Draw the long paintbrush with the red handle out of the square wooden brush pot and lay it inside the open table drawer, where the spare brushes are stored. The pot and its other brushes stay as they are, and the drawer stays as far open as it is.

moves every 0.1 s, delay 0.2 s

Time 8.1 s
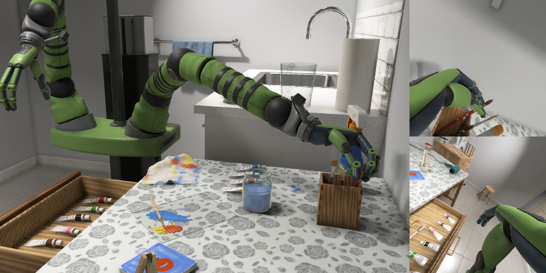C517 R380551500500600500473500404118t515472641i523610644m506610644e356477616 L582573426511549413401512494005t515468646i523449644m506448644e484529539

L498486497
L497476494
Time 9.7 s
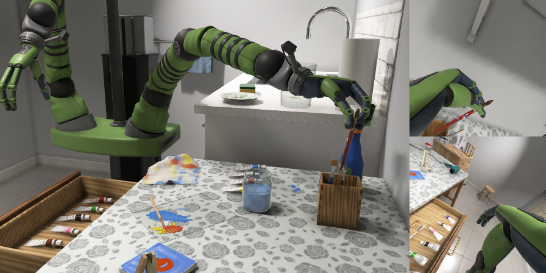C517 R380551500500600500473500404118t515472641i523610644m506610644e356477616 L573545422511549413401512495005t515468646i523449644m506448644e489514549

R481499507 L445501514503500500500t502483498
R477499508 L437501516506501499500m500507497
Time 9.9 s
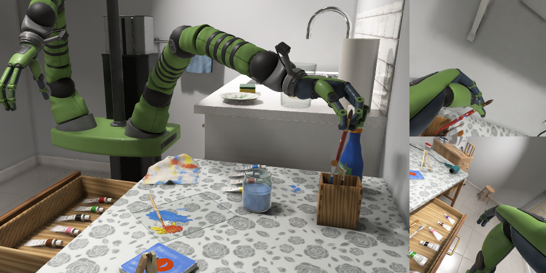C517 R378551501500600500473500404118t515472641i523610644m506610644e355477616 L566546423510549413401512495004t515467646i523449644m506448644e481510549

R476499509 L433501517508501499500
R476499508 L432501516510502499500
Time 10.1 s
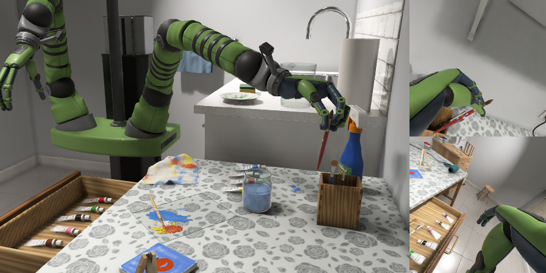C517 R375551502500600500473500404118t515472641i523610644m506610644e352476617 L556546425510551414401512496004t515467646i523449644m506448644e471505549

R478499508 L431502516512502499500e464473521
R482499506 L430502515513503499500
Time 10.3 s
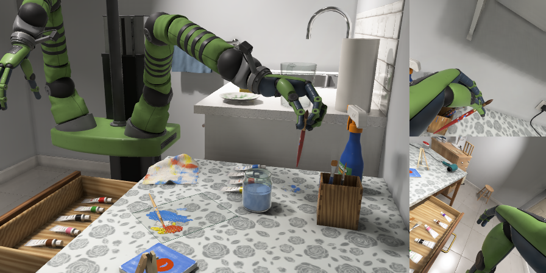C517 R372551503500600500473500404118t515472641i523610644m506610644e351476618 L548546427510554416401513497004t515467646i523449644m506448644e466503551

R487499505 L429502515514503499500
R492499503 L430502515514503499500
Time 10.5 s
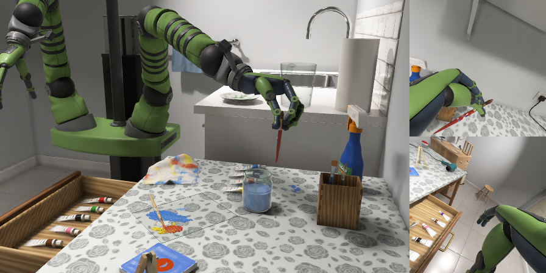C517 R368551504500600500473500404118t515472641i523610644m506610644e349475619 L536547429509559420401513499004t515467646i523449644m506448644e460498554

L430502515514503499500e483482521
L430502515514503499500e483485518
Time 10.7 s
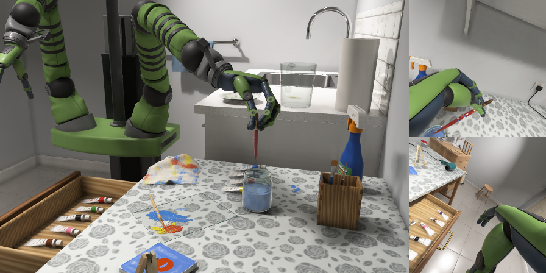C517 R366551504500600500473500404118t515472641i523610644m506610644e347474620 L524548432508565425401514501004t515467646i523449644m506448644e455493558

L430502515514503499500e483488515
L430501514514503499500e484491513
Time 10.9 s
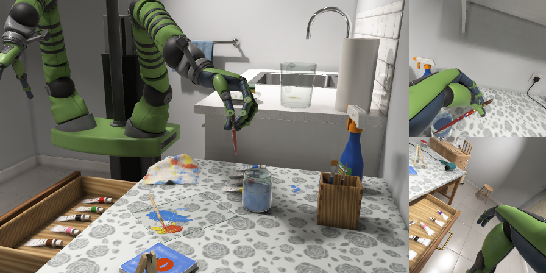C517 R366551505500600500473500404118t515472641i523610644m506610644e347474621 L513549434507571430401514504004t515467646i523449644m506448644e452490562

L430502514514503499500
L430504514514503499500
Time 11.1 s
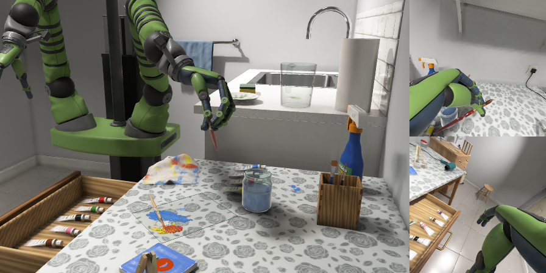C517 R366551505500600500473500404118t515472641i523610644m506610644e347474620 L501550437507576436401514507004t515467646i523449644m506448644e449488565

L431506515514503499500
L432509515514503499500e479502501
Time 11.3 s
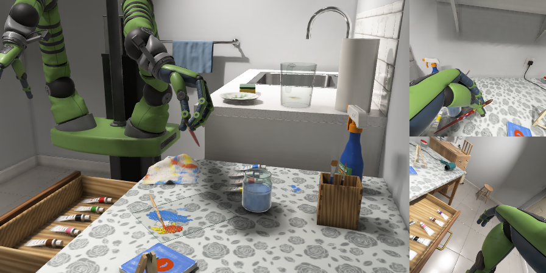C517 R366551505500600500473500404118t515472641i523610644m506610644e347474620 L489551439506581442402514510004t515467646i523449644m506448644e446486567

L432511514514503499500e476505498
L432515513514503499500e473509495
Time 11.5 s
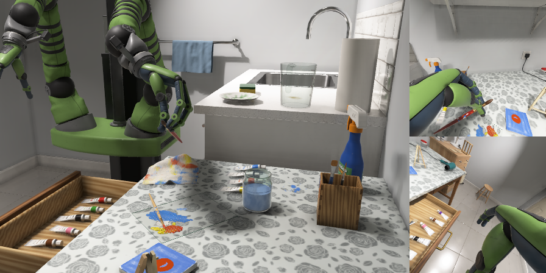C517 R366551505500600500473500404118t515472641i523610644m506610644e347474620 L475553442505587450402514513004t515467646i523449644m506448644e442486568

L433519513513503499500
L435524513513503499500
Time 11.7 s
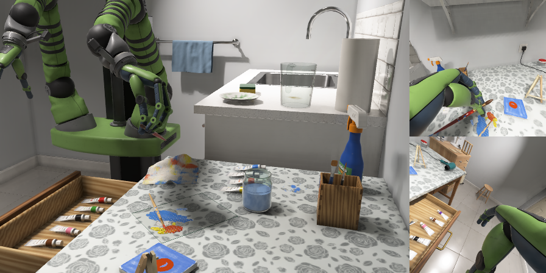C517 R366551505500600500473500404118t515472641i523610644m506610644e347474620 L463555445505590457402513516004t515467646i523449644m506448644e438487568

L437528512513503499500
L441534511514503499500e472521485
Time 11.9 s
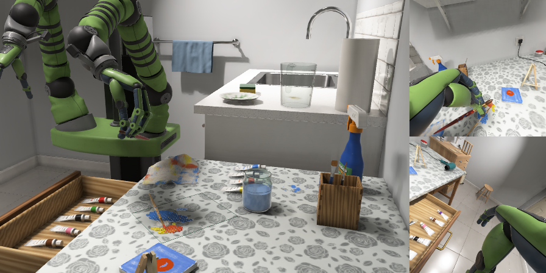C517 R366551505500600500473500404118t515472641i523610644m506610644e347474620 L452559447505593464403512519004t515467646i523449644m506448644e433489566

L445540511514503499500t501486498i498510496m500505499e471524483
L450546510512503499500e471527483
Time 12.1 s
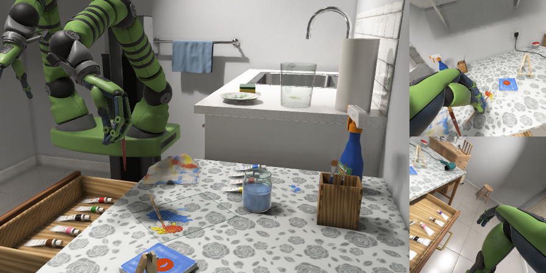C517 R366551505500600500473500404118t515472641i523610644m506610644e347474620 L442565449505596471403511521000t515461646i522452643m506453642e429492564

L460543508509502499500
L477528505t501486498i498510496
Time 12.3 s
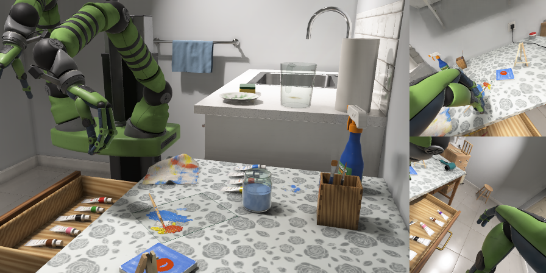C517 R366551505500600500473500404118t515472641i523610644m506610644e347474620 L435570450505597477403511523000t515461646i522452643m506453642e426494563

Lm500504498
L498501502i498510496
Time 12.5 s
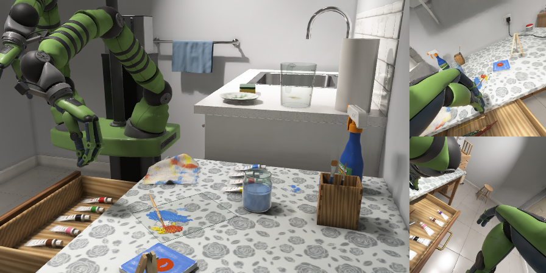C517 R365551505500600500473500404118t515472641i523610644m506610644e347474621 L428578452506598482404510525000t515461646i522452643m506453643e422498560

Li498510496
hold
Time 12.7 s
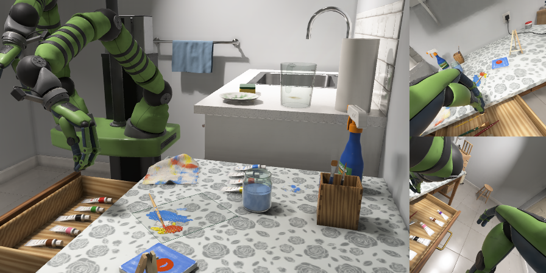C517 R366551505500600500473500404118t515472641i523610644m506610644e347474621 L427580452506598483404510525000t515461646i522453643m506453643e421500559

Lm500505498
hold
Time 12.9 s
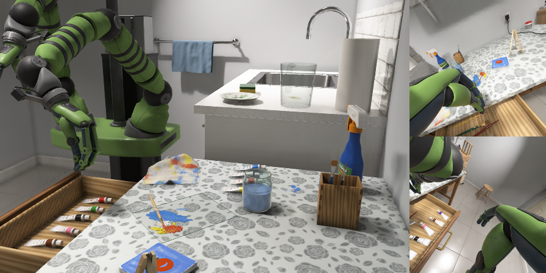C517 R366551505500600500473500404118t515472641i523610644m506610644e347474621 L427580452506598483404510525000t515461646i522453643m506453643e421500559

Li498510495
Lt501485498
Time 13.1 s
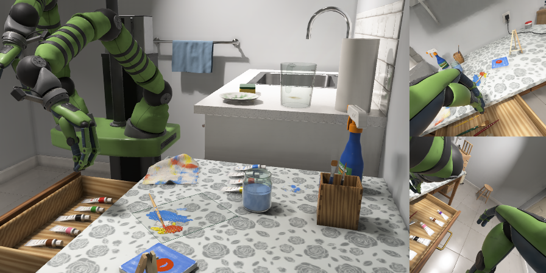C517 R366551505500600500473500404118t515472641i523610644m506610644e347474621 L427580452505598483404510525000t515461646i522453643m506454643e421500559

L500494502t501489499i499507497m500501499
L499487503t500505501i500495499m500492500
L497477506t500520501i502483500m500481501
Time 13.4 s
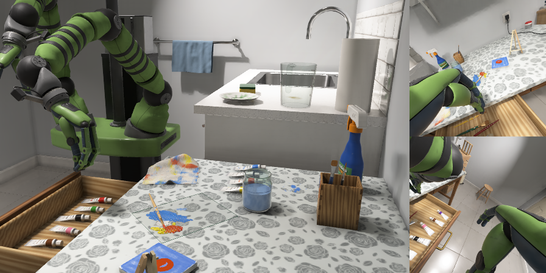C517 R366551505500600500473500404118t515472641i523610644m506610644e347474621 L427580452505598483404510525000t515461646i523453643m506454643e421500559

L496468508t500524500i502483500m500485500
L496466508i500485501m500486501
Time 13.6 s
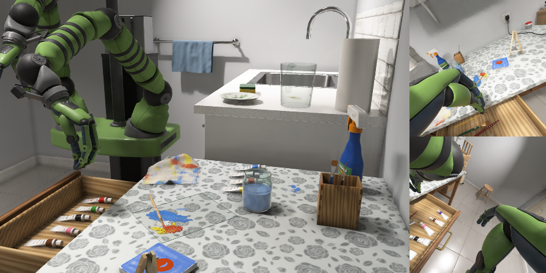C517 R366551505500600500473500404118t515472641i523610644m506610644e347474621 L427578453505598483404510525000t515463646i523450643m506450643e421499560

L497470508m500494500
L498480505
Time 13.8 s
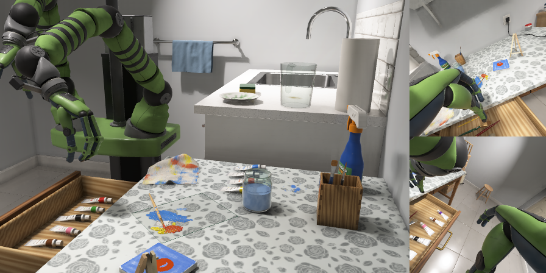C517 R366551505500600500473500404118t515472641i523610644m506610644e347474621 L426571454505598483404510525032t515482647i524436643m506436643e422496562

Lt500502500
hold
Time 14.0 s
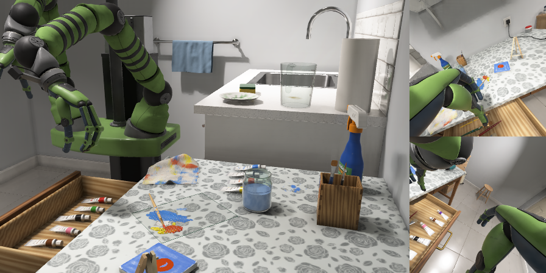C517 R366551505500600500473500404118t515472641i523610644m506610644e347474621 L425567455505598483404510525036t515484646i523433644m506433644e423495563

hold
hold
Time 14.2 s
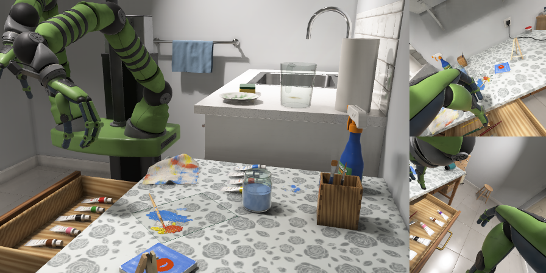C517 R366551505500600500473500404118t515472641i523610644m506610644e347474621 L425566455505598483404510525037t515485646i523433644m506433643e423495563

hold
hold
hold
L501499501
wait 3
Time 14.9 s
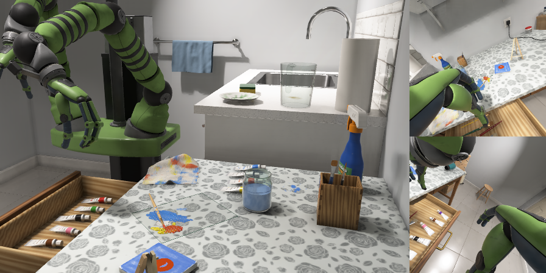C517 R366551505500600500473500404118t515472641i523610644m506610644e347474621 L425566455505598483404510525038t515486646i523433644m506433643e423495563

hold
hold
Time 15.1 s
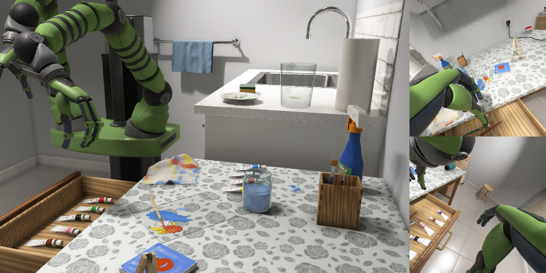C517 R366551505500600500473500404118t515472641i523610644m506610644e347474621 L425566455505598483404510525038t515486646i523433644m506433643e423495563

hold
hold
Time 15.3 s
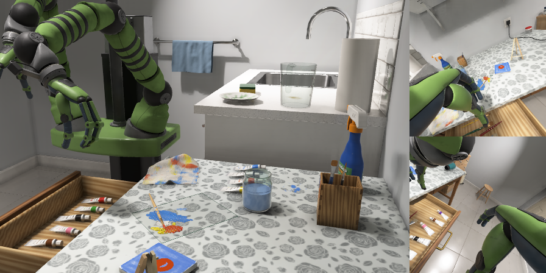C517 R366551505500600500473500404118t515472641i523610644m506610644e347474621 L425566455505598483404510525038t515486646i523433644m506433643e423495563

hold
hold
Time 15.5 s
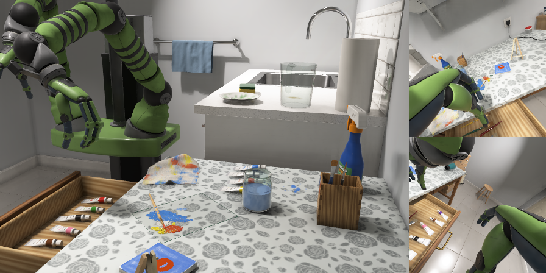C517 R366551505500600500473500404118t515472641i523610644m506610644e347474621 L425566455505598483404510525038t515486646i523433644m506433643e423495563

hold
hold
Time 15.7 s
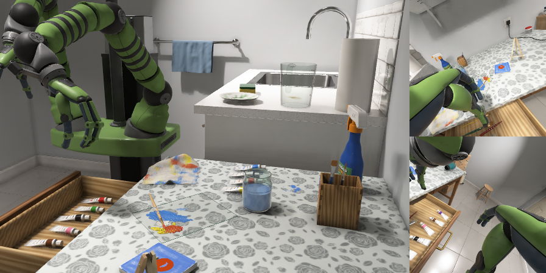C517 R366551505500600500473500404118t515472641i523610644m506610644e347474621 L425566455505598483404510525038t515486646i523433644m506433643e423495563

done
